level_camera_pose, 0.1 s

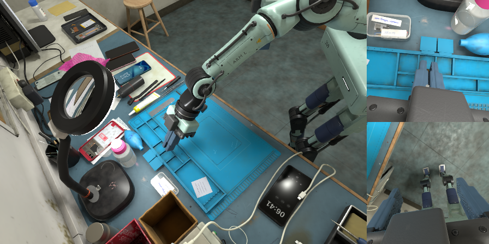R 200 401 591, 0 100 0, 10 0 100, 94. L -106 569 316, -48 81 -34, -57 0 82, 6. Camera 627, -9 81 57, 99 11 0
R550600398500600500510500600094 L474642329452581466443500582006

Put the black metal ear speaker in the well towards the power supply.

L472643328455581463436500577005
